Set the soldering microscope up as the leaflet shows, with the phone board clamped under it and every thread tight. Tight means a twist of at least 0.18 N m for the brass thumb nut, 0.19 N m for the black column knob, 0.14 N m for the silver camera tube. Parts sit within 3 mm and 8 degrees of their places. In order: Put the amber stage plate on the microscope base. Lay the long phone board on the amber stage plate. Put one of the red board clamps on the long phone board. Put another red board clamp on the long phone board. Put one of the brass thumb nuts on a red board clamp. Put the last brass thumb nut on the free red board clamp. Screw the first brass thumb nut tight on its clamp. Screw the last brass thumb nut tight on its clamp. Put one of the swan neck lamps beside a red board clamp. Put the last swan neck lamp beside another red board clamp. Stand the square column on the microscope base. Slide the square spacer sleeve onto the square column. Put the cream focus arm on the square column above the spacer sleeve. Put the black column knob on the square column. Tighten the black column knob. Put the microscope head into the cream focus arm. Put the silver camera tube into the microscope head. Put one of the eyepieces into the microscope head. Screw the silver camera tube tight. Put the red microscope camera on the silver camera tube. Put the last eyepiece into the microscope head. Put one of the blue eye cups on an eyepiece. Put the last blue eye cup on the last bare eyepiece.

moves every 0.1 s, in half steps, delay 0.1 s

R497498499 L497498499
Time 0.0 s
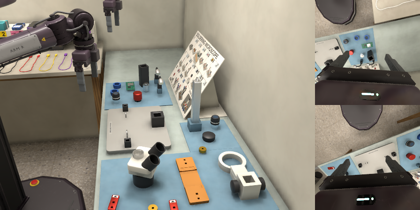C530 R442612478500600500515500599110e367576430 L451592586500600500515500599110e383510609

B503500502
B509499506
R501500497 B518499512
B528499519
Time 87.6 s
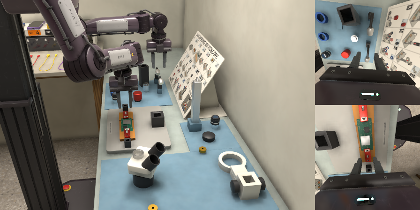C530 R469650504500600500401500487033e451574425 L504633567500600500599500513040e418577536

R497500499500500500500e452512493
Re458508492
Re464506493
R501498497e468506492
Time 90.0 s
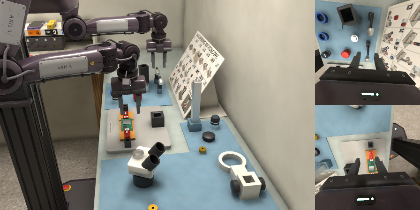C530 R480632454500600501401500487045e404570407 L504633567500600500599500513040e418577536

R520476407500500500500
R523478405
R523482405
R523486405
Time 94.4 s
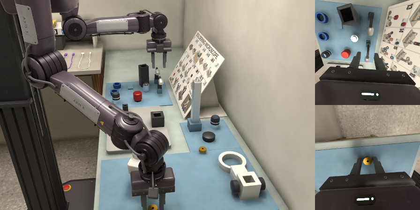C530 R498666385500600501401500487035e426577427 L504633567500600500599500513040e418577536

hold
hold
hold
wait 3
R498488501
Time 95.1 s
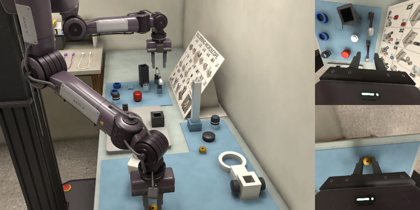C530 R498666385500600501401500487024e426577427 L504633567500600500599500513040e418577536

R497474499
R497458499
R497444499
R500432500
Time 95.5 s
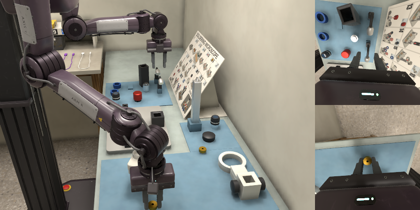C530 R498657385500600500401500487024e423576428 L504633567500600500599500513040e418577536

R502424499
R501422497
R501422497
R500422500
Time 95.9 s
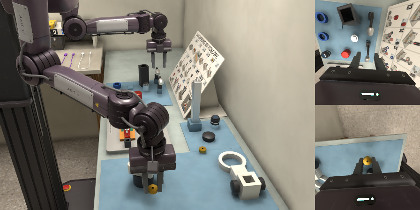C530 R499640384500600500401500487024e421576430 L504633567500600500599500513040e418577536

R496428505
R491442523
R487456545
R478476568e451492502
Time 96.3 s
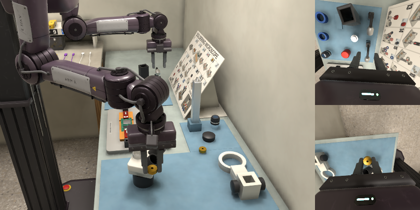C530 R497627389500600500401500487024e417575432 L504633567500600500599500513040e418577536

R472492584
R472500591
R476500593
R477500595
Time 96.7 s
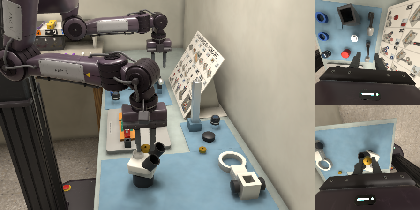C530 R492626407500600500401500487024e404572430 L504633567500600500599500513040e418577536

R475500596500500500500
R474502597
R474504597
R474512597
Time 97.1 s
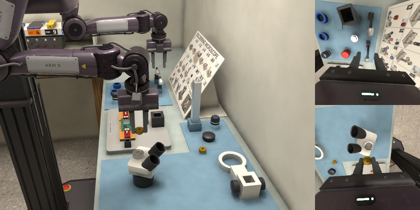C530 R487627429500600499401500487024e397569418 L504633567500600500599500513040e418577536

R471518594
R474522594
R477524595
R479524594
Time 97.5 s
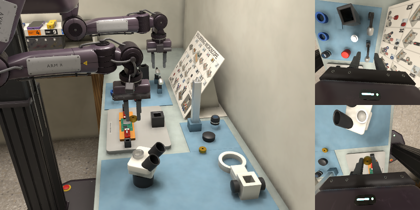C530 R480632453500600500401500487024e403570406 L504633567500600500599500513040e418577536

R477522592
R479520594
R480520595
R480522595
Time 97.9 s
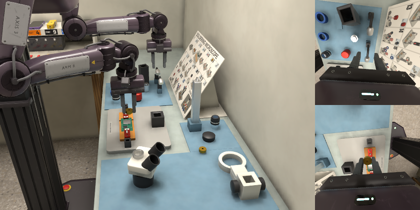C530 R475637474500600499401500487024e416573406 L504633567500600500599500513040e418577536

R480522595
R480524593
R481524587
R484526576
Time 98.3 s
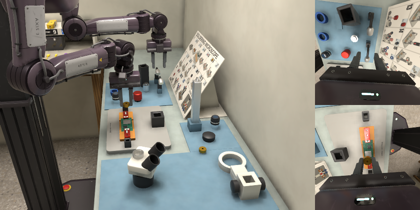C530 R471642492500600499401500487024e426576417 L504633567500600500599500513040e418577536

R487528559
R490532536
R496536515
R497534502e493498519
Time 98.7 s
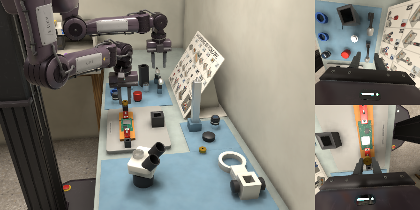C530 R468649504500600500401500487024e428577426 L504633567500600500599500513040e418577536

R497528499
R497518499
R499510498
hold
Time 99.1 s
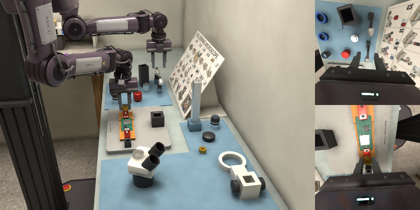C530 R468655504500600500401500487024e427577428 L504633567500600500599500513040e418577536

R499500498
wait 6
R499498496
hold
hold
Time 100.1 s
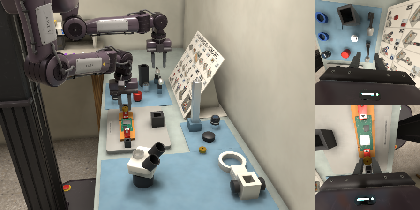C530 R468655504500600500401500487024e427577427 L504633567500600500599500513040e418577536

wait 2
R499500498
hold
R499502498
hold
R499502498
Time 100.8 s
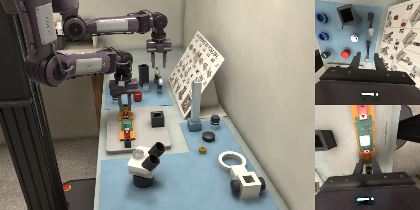C530 R468655504500600500401500487024e427577428 L504633567500600500599500513040e418577536

hold
R499502498
hold
R499500498
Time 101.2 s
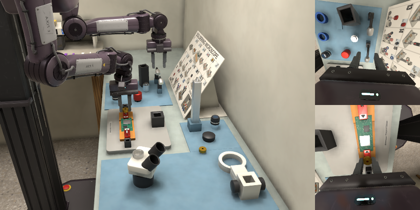C530 R468656504500600500401500487024e427577428 L504633567500600500599500513040e418577536

R499500498
R499502498
R499502498
R498502497
R498502497
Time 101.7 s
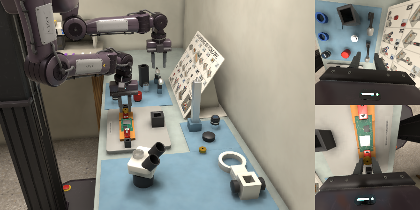C530 R468657504500600500401500487024e427577428 L504633567500600500599500513040e418577536

R499502498
R499502498
hold
hold
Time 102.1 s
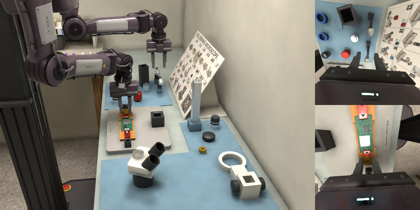C530 R468657504500600500401500487024e427577428 L504633567500600500599500513040e418577536

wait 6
R499500498
R499502498500504500500
R499504498500520500500
R501504497500542500500
R501502497500566500500
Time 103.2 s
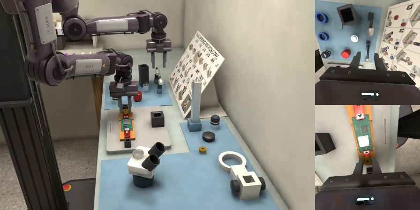C530 R468657504500600500400500503024e426576430 L504633567500600500599500513040e418577536

R501502497500584500500
R501502497500590500500
R501502497500592500500
R501502497500572500500
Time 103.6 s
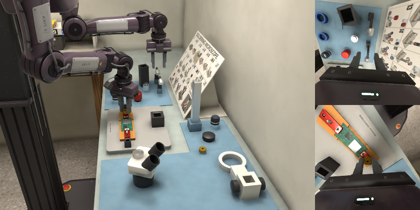C530 R468657504500600500427500569024e422575435 L504633567500600500599500513040e418577536

R501502497499540498500
R501500497499536498500
R501500497502530499500
R501502497502536499500
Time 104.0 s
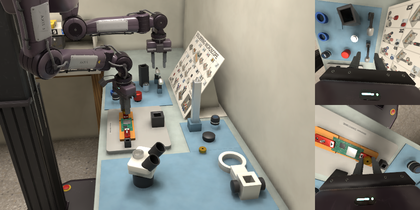C530 R468657504500600500442500582024e420575438 L504633567500600500599500513040e418577536

R499498498500500500500
hold
hold
hold
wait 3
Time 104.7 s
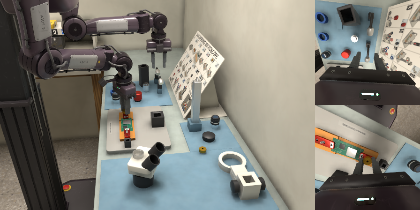C530 R468657504500600500442500582024e420575438 L504633567500600500599500513040e418577536

hold
hold
R499498498500500500514
R499498498500500500509
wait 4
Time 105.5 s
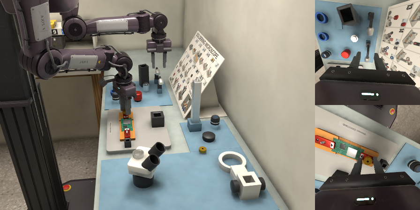C530 R468657504499600500442500582033e420575438 L504633567500600500599500513040e418577536

hold
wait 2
Re510504486
Re518506476
Re517506474
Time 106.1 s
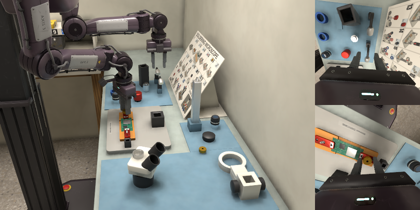C530 R468657504500600500442500582033e422575435 L504633567500600500599500513040e418577536

hold
hold
hold
R499492498
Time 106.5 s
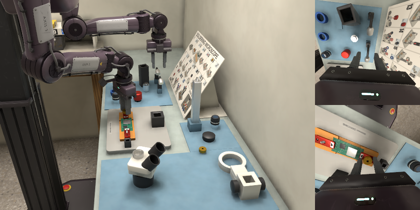C530 R469657504500600500442500582033e423576433 L504633567500600500599500513040e418577536

R499482498
R499470498 L497498495
R498460497 L494500494
R500456493 L492500496
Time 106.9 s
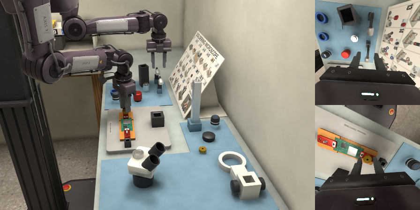C530 R468652504500600500442500582033e424576431 L503633567500600500599500513040e418577536

R504458485500502500511 L493498497
R510468476500514500500 L493498497
R517478464500526500500 L493498497
R523486456500534500500 L495498496
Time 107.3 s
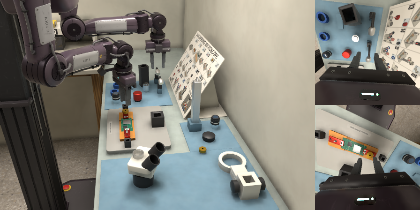C530 R471644500500600500448500586036e426577425 L502634566500600500599500513040e416577536

R526494449500536500500 L495498496
R527498446500536500500 L494498494
R529498447500536500500 L492498496
R529498447499534498500 L493498497
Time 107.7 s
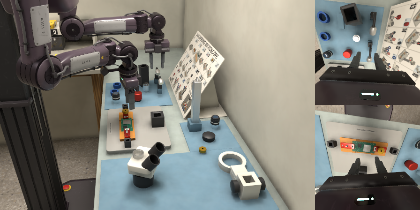C530 R477643488499600500477499597044e423576422 L501634566500600500599500513040e415577535

R531498446499534498500 L493498497
R529498447500536500500 L494498494
R530496448500536500500 L494498494
R529496447500536500500 L492498496
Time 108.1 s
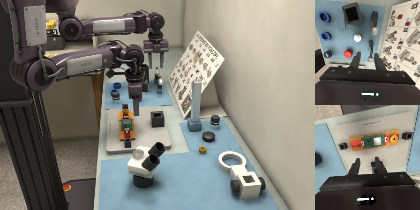C530 R484643477500600500501500600044e420576421 L500634565500600500599500513040e414577535

R527496451500534500500 L491498494
R516498470499520498500e497498492
Re498498482 L496500498
Re498498482
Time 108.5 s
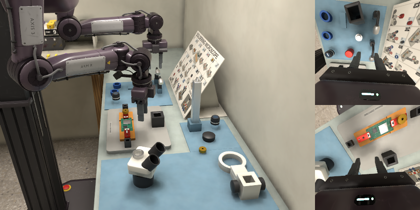C530 R489642469500600500521500598044e419576419 L499633565500600500599500513040e413577534

R499498498e496498486
L499498498
Re496500491
R503500493500504500500 L495498496500500500503
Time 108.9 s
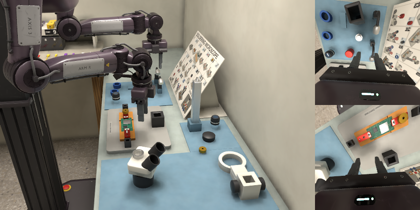C530 R489642469500600500520500598044e418575416 L499634564500600500599500513040e413577534

R514498471500518500500 L484500484500498500500
R525496454503532501500 L471502471500496500500
R529496449503536501500 L459502457500492500500
R533498452500536500500 L448504448500490500495
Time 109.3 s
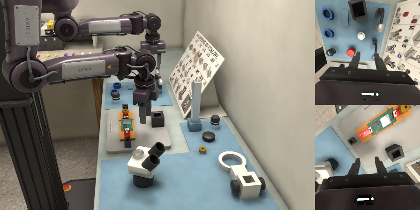C530 R494642461500600501540499592044e416575418 L493634559500600500599500517043e406576533

R538502460499536498500 L445506443500490500500
R542504469499534498500e521504513 L445506443500490500500
R546506479500536500500 L445504443500490500505
R552506484500536500500 L444506441500490500500
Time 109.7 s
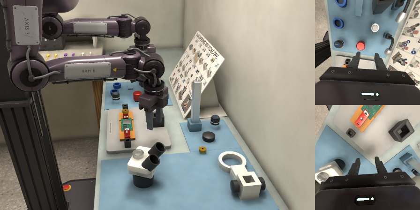C530 R503643454500600500564500577044e420576422 L481635546500600501597500525038e392572532

R555508489500534500500 L449508438500490500500
R558508493500536500500 L458508434498488501500
R557510495500536500500 L472512430498488501500
R559510494499534498500 L482516426500488500500
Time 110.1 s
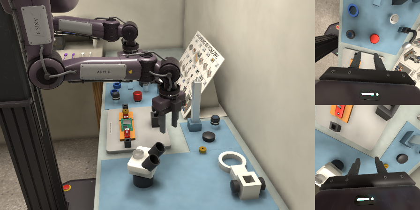C530 R515645452500600501580500559044e432577429 L473637533500600500595500532038e383569539

R559510492499536498500 L488516424500488500500
R558508493500536500500 L489516423500488500500
R557508495500534500500 L489518423499488498500
R556510494499534498500 L488518428499488498500
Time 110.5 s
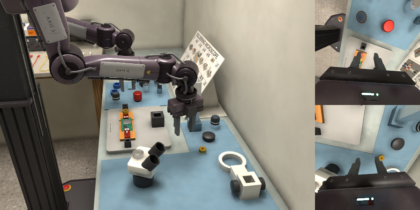C530 R530648451499600500595501532044e445575435 L470642514501600501591499542038e388570547

R552516494501534497500 L490520442498492501500
R541522497502528499500 L494524458498494501500
R529532500500514500500e542484508 L498528475
R520538501 L498530489
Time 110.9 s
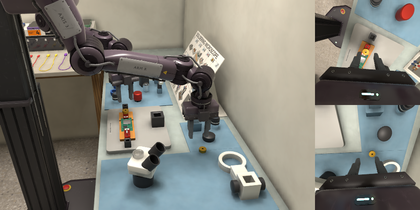C530 R540653450499600500599501513044e456571439 L469648505500600500588500547038e392572547

R512538499 L497526495
R506532501 L498522497
R502520499 L498516497e502502484
R500510500 L496508498
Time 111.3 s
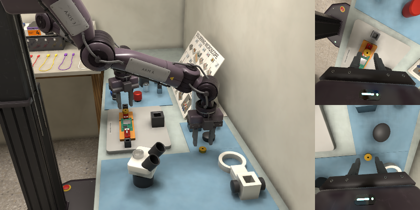C530 R542661450500600500599500513044e461568440 L469653504500600500588500547038e392572544

hold
L498500501
hold
hold
hold
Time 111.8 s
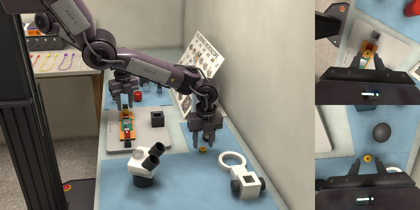C530 R542661450500600500599500513044e461568440 L468653504500600500589500546038e392572543

hold
hold
L499498498
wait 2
R499502498500500500492 L498502501500500500496
R499506498 L498506501
